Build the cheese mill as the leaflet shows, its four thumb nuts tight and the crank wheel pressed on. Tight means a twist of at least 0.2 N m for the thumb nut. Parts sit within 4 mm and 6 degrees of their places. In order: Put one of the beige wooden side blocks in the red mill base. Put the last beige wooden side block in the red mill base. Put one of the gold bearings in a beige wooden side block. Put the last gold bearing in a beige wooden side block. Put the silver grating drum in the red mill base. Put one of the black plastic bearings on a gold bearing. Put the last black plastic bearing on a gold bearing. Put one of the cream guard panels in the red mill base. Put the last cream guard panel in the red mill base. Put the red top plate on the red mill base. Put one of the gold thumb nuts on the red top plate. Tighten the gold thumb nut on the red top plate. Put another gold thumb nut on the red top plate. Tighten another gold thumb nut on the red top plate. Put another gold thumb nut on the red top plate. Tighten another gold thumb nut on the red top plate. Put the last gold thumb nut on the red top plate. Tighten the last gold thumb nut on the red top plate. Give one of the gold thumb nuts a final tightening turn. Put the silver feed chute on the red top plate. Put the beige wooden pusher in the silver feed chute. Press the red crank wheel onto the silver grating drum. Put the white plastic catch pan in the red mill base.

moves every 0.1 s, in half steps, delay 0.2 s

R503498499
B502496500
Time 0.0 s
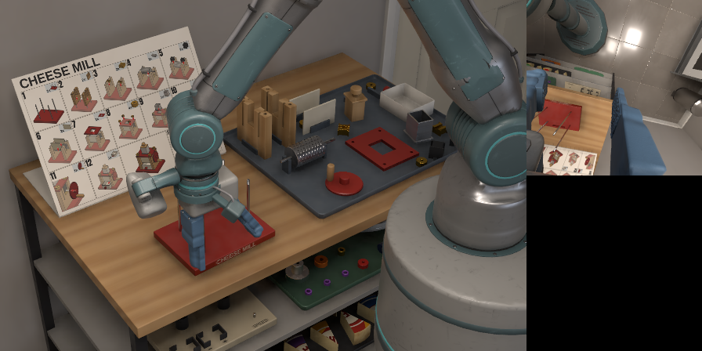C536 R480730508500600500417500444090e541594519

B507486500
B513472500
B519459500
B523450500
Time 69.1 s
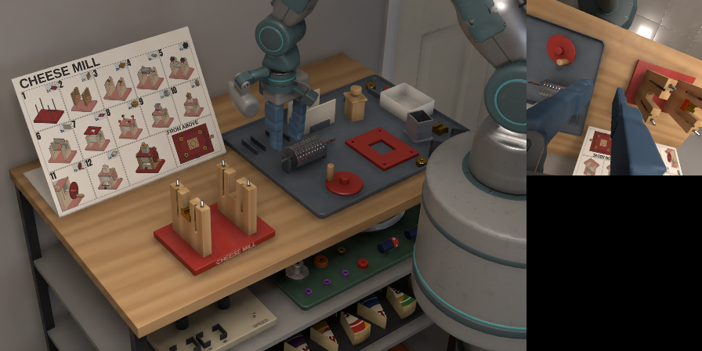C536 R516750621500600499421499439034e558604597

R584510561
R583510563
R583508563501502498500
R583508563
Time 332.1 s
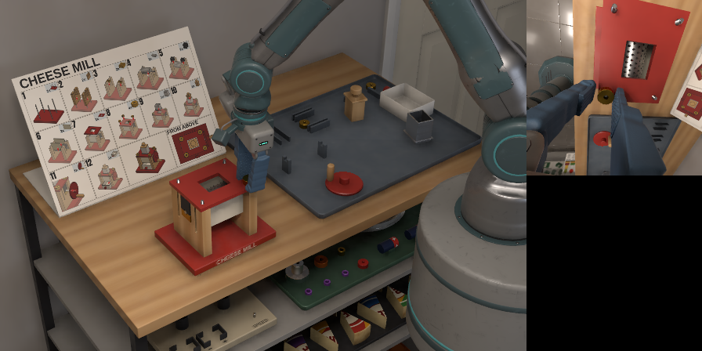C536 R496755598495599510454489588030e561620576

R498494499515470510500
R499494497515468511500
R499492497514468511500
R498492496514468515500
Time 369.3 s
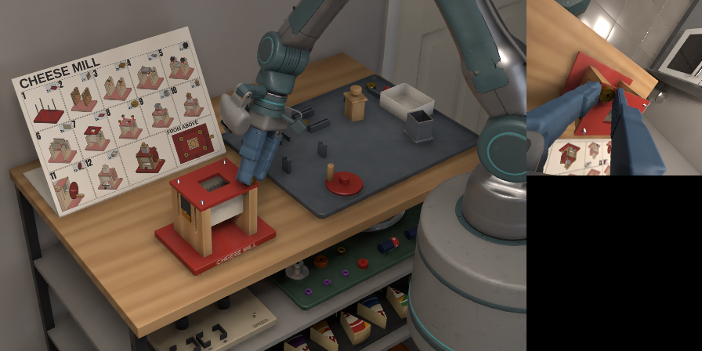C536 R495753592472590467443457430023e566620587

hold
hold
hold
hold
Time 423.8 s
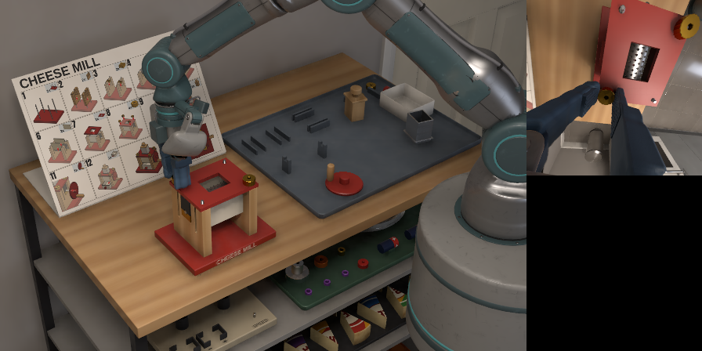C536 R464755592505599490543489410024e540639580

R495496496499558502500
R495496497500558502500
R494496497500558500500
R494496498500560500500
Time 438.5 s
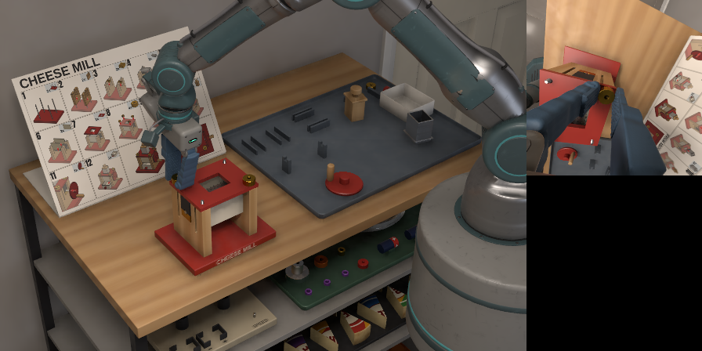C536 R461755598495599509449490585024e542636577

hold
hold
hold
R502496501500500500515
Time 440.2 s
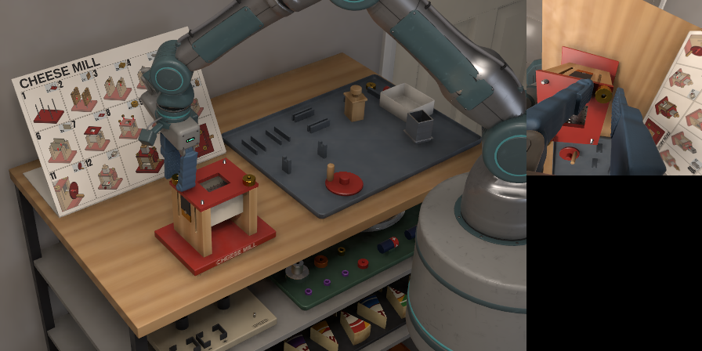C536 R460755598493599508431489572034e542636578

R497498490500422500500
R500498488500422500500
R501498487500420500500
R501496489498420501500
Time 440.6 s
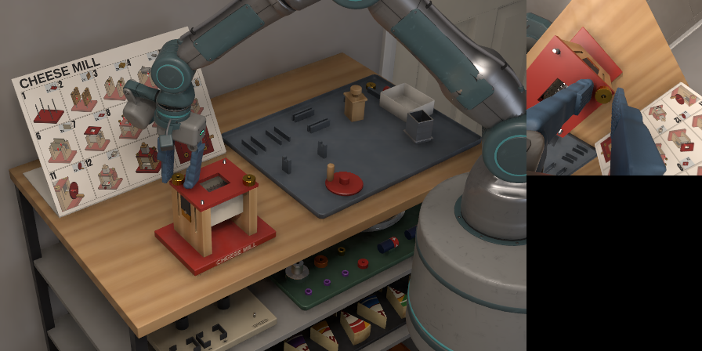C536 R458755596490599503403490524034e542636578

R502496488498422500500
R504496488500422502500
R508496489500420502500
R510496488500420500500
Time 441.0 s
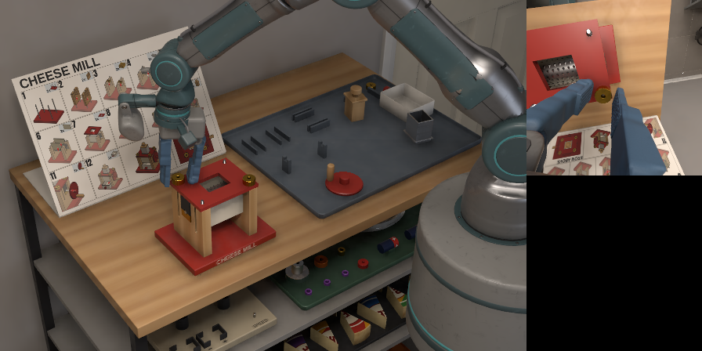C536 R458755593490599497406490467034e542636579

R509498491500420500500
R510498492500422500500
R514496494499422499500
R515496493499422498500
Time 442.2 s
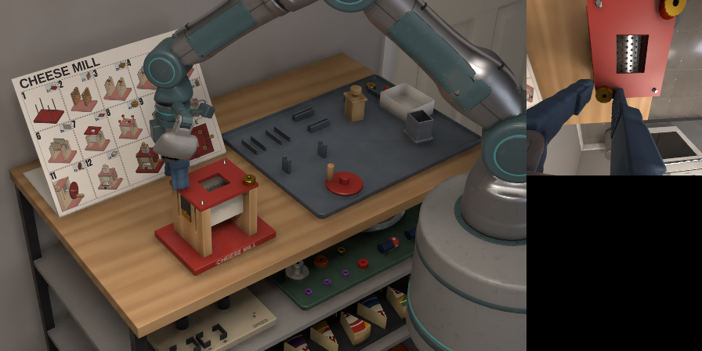C536 R465755591505599491546490412034e540639580

R512498508500422500500
R510496509500422500500
R509496511500422500500
R509496511502420499500
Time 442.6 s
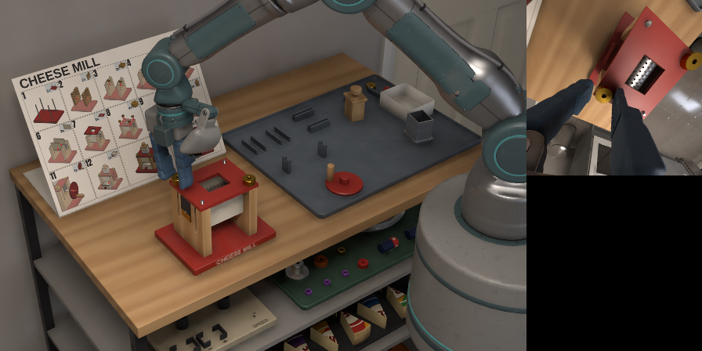C536 R466755592509599494587490451034e540639579

R507498510502420499500
R503498512500422500500
R501498510500422500500
R500496510500422500500
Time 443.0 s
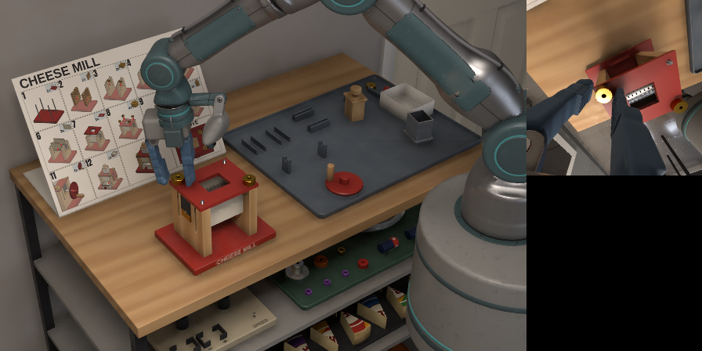C536 R467755595511599500599489507034e539639579

R499496508500420500500
R497496510500422500500
R494498508502422501500
R492498504502422501500
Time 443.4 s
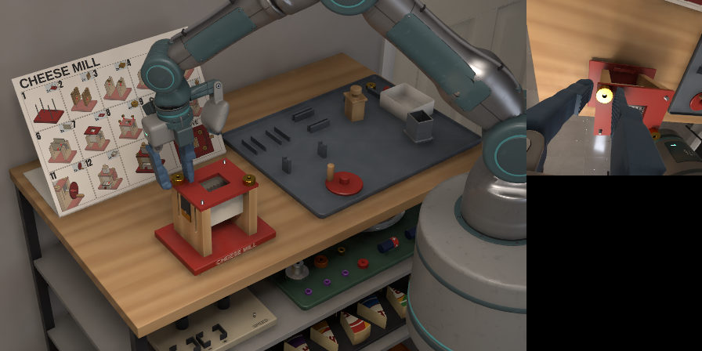C536 R466755597509599506580489559034e539639578

R494496500500438500500
R498496501500468500500
hold
hold
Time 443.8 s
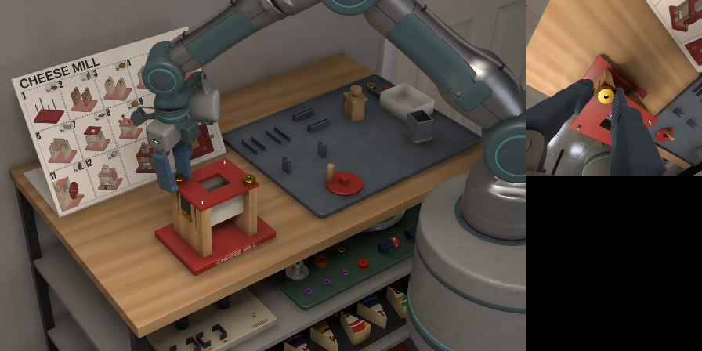C536 R464755598506599509548489587034e540639577

R503496498
hold
hold
R503498498500500500492
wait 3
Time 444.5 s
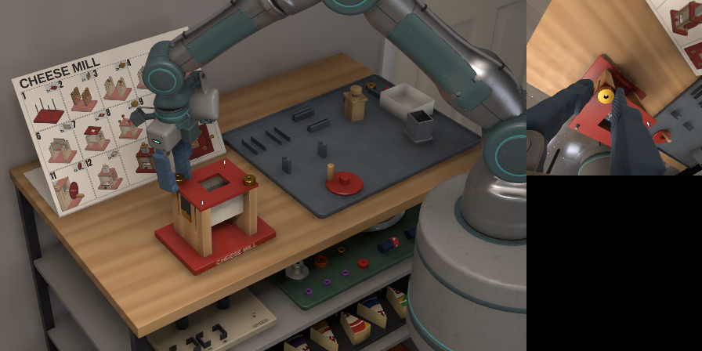C536 R465755598506599509548489587034e540638577

R501498497499500503474
hold
R502498499500500500500
hold
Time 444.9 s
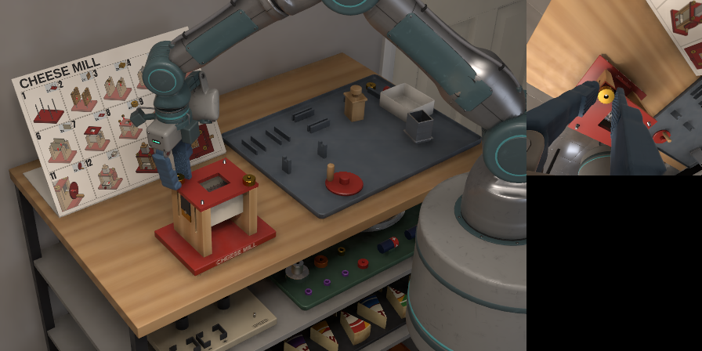C536 R464755598505599509548489587025e540638577

hold
hold
R505498497500526500500
R508498493500552500500
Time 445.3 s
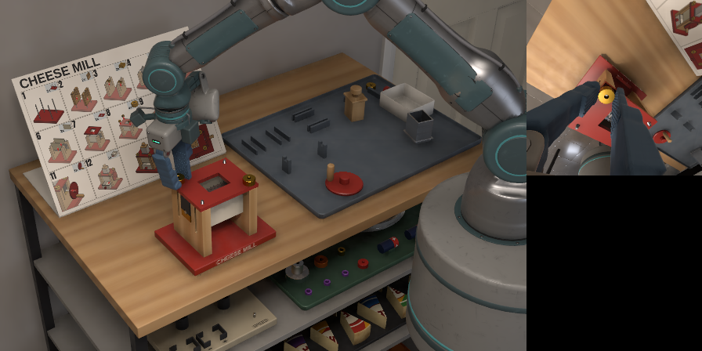C536 R464755597506599509548489587024e540639577

R507498493500562500500
R506496492500564500500
R505496491500564500500
R506496492500564500500
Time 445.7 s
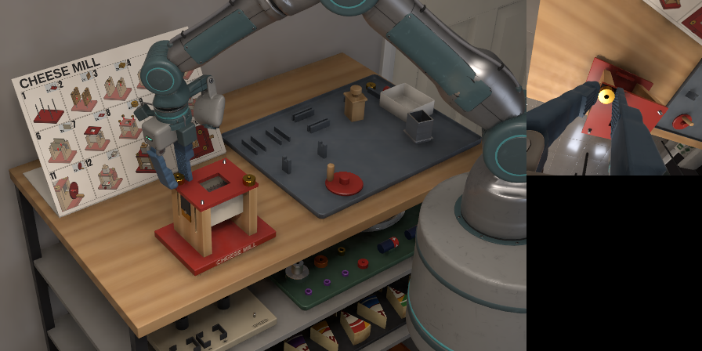C536 R465755597509599506578489561024e539639578

R505498491501564503500
R504498491499564502500
R503498490500564500500
R502496490500564500500
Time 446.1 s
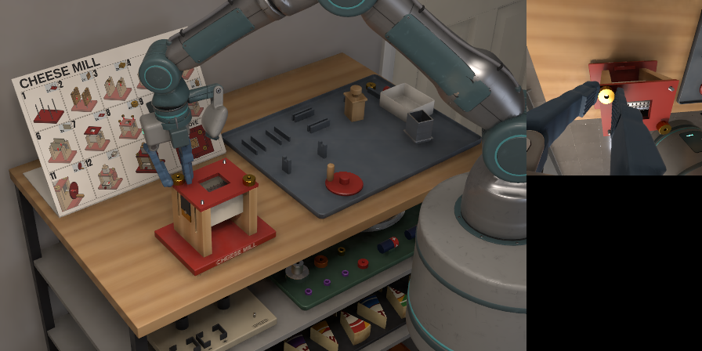C536 R466755595510599502597490520024e539640578

R498496492500564500500
R497496492500564500500
R497496492500564502500
R496496493501564502500
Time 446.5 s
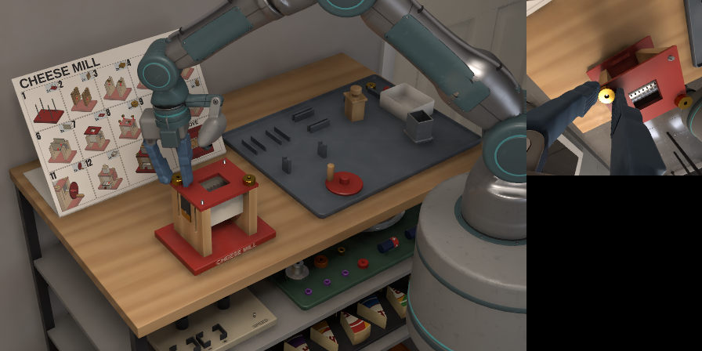C536 R466755593511599498596489475024e538640579

R497496493499562503500
R496496493498562501500
R495496494498564501500
R495496494501564501500
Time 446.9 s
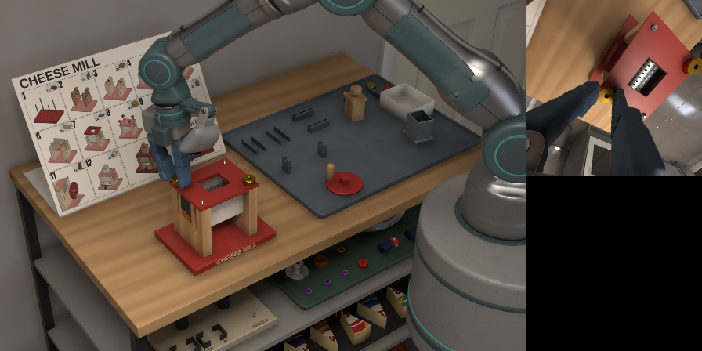C536 R465755592508599493575489435024e539640580

R495496496502564501500
R496496495500562500500
R496496495499562502500
R494496498499564502500
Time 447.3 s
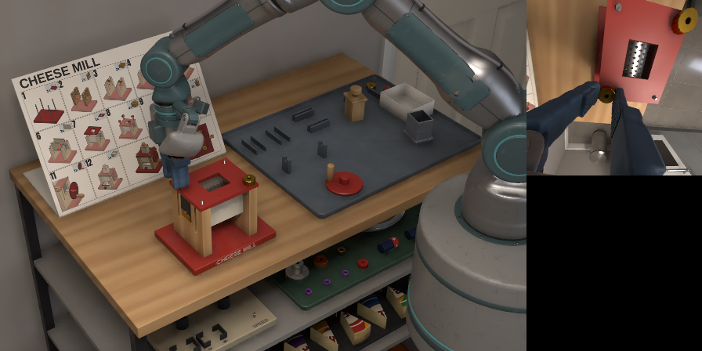C536 R463755591505599490538489408024e539639580

R494496499500564500500
R494496499500562500500
R494496500500562502500
R494496501500564502500
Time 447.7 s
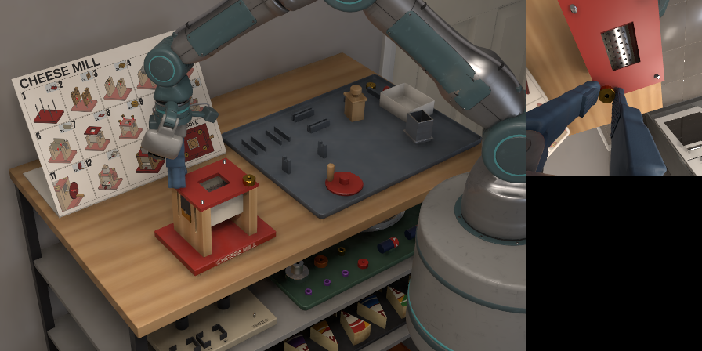C536 R462755591500599489494489401024e540639581

R494496501500564500500
R496496501500562500500
R496496502501562502500
R497496502501562502500
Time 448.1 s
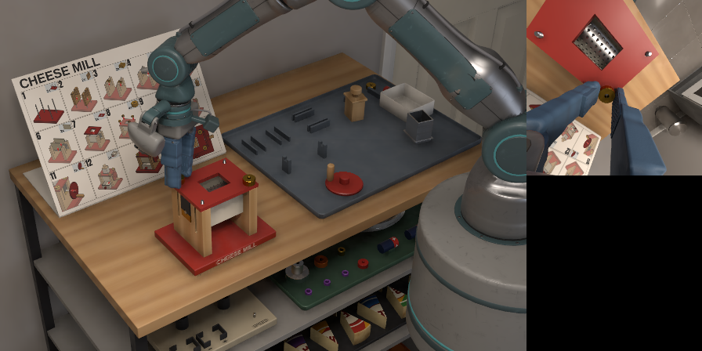C536 R461755592495599490450489414024e541637580

R498496504500562500500
R499496504500564500500
R499496504500564500500
R500496504502562501500
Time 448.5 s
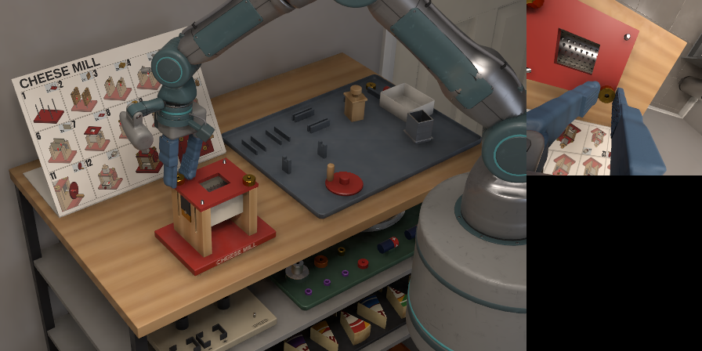C536 R460755593491599494417489445024e542636580

R500496504502562501500
R501496504500560500500
R502496502500546500500
R500496500500530500500
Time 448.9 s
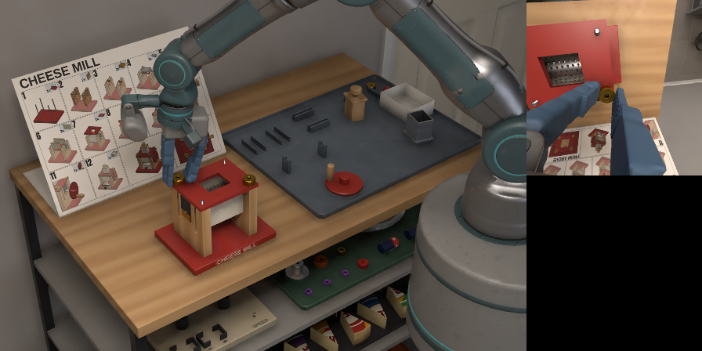C536 R459755595490599499402489486024e543636579

R500496500500522500500
R500498500500522500500
R500498500500522502500
R500498500500520502500
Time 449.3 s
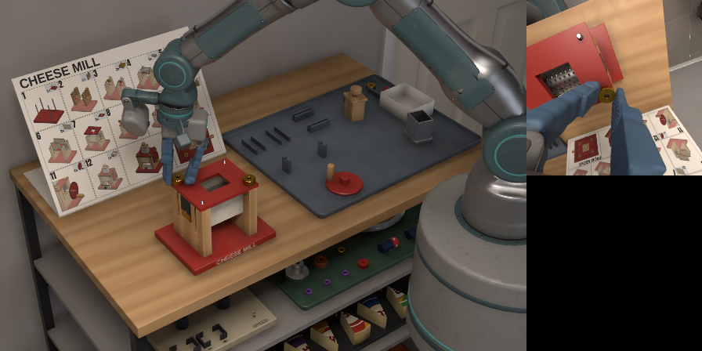C536 R459755595490599501401490506024e542636579

R500498500500520500500
R500498500500520500500
R500498500500522502500
R500498500500522502500
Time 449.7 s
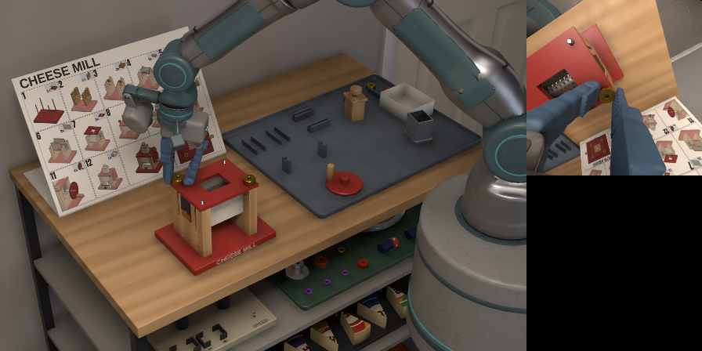C536 R459755596490600502403490520024e542636578

R502498499501520502500
R502498499500500500500
hold
hold
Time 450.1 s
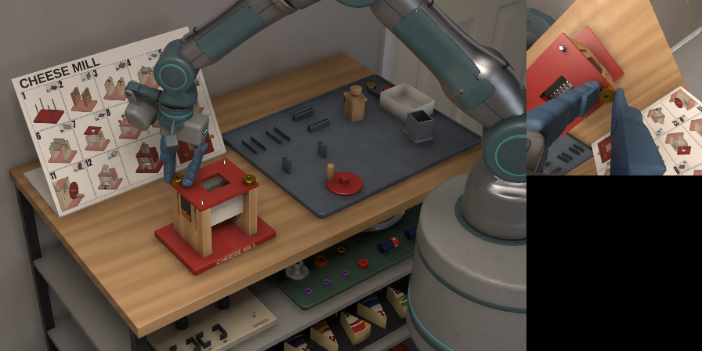C536 R460755596490599503405490531024e542636578

hold
hold
R502498499500498500514
R502496499500498500507
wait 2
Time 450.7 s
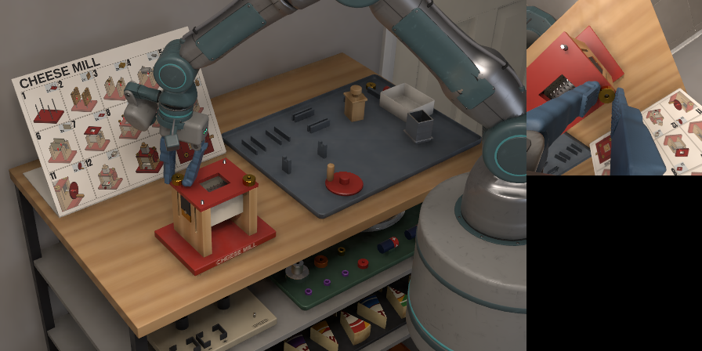C536 R459755596490600503405490529038e542636578

hold
hold
hold
R502496499
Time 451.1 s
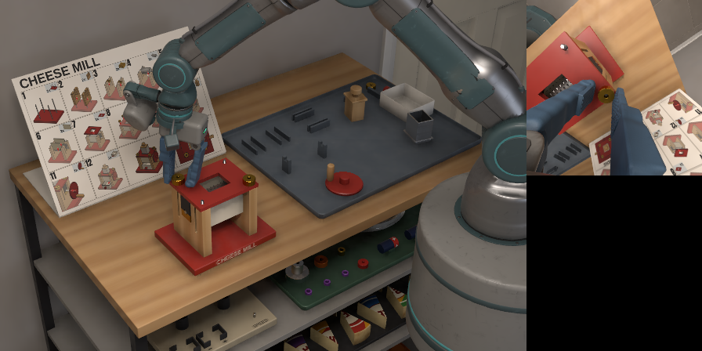C536 R459755596491600503405490528031e542636578

R500494500
R497494499501490502500
R499494498502476506500
R501494496502466506500
R502494493500464506500
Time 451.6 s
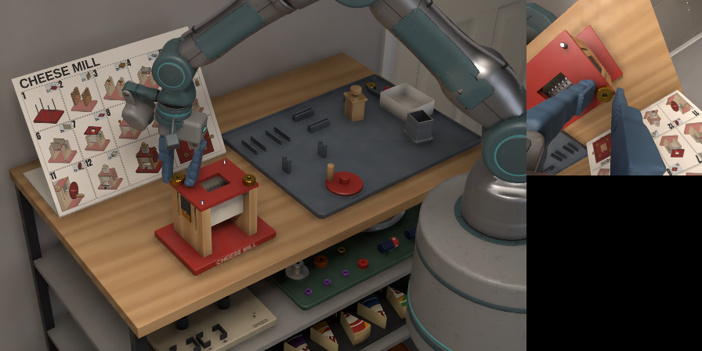C536 R459754596489599503403489521031e543635578

R501494494499462506500
R503494496499462508500
R504494494500464508500
R506494494500464506500
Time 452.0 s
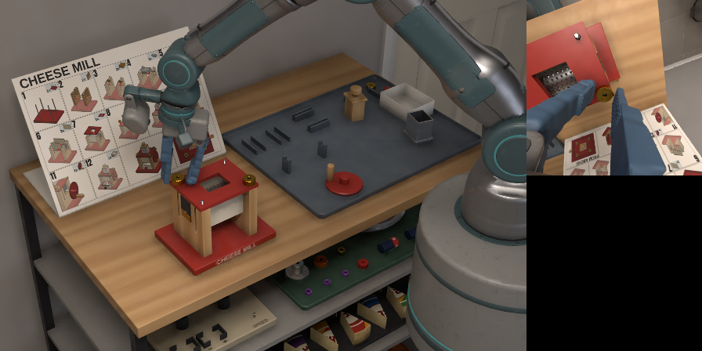C536 R458754595484599499401484494031e545634579

R505494492498462506500
R505496495497462506500
R505496495497464505500
R504496493497464505500
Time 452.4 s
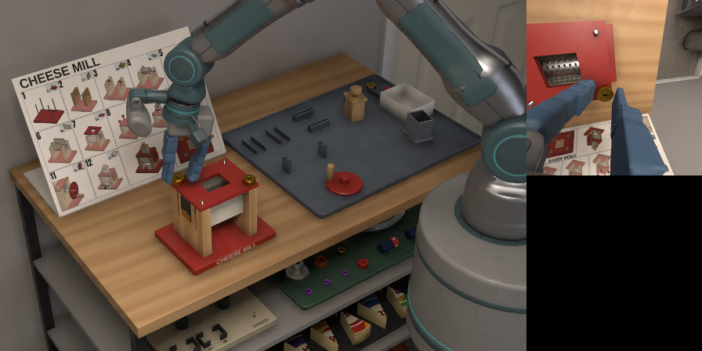C536 R459753594481598493407480468031e546633580

R504494493496462505500
R504494495498462506500
R506494496497464507500
R507496495494464506500
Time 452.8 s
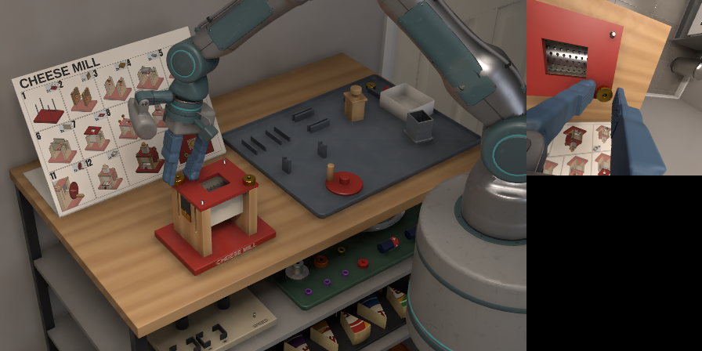C536 R459753592480597486420476445031e546633582

R508496495495462504500
R507496498495462504500
R508496496495462503500
R508496497494464503496
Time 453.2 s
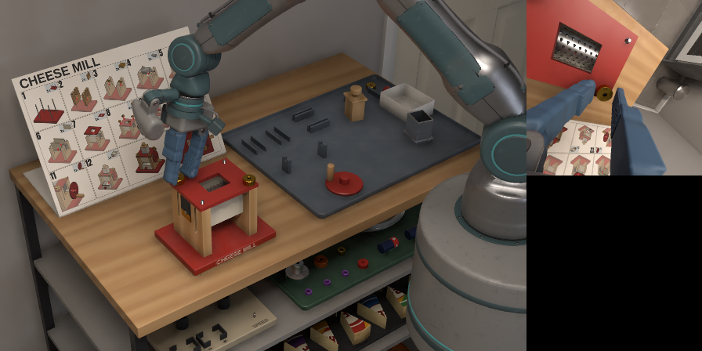C536 R460752592481596478439471427031e546634584

R509496498496464504500
R509496498495464504500
R506496498495472503500
R504500500
